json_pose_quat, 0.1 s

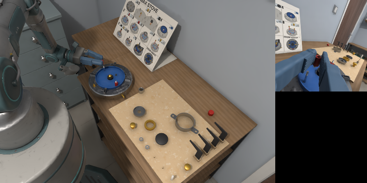R 480 244 131, 57 -82 -7, -82 -57 1, 14. Camera 70 -460 893, 43 45 -78, 72 -69 -1
{"arm": {"position": [0.480, 0.244, 0.131], "rotation": [0.318, 0.651, -0.337, 0.601], "gripper": 0.014}}

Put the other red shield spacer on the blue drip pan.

{"arm": {"position": [0.486, 0.253, 0.119], "rotation": [0.324, 0.636, -0.326, 0.620], "gripper": 0.010}}
